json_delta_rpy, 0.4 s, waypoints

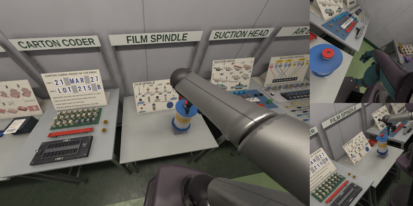R 367 45 414, 0 0 -100, 30 -96 0, 64, tips 14 7 124, 24 86 125, 7 86 125, -10 40 66, -21 39 59. Base. Head 13 48. Camera 18 172 826, 65 15 -74, 22 -98 0

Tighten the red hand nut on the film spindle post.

{"done": true}
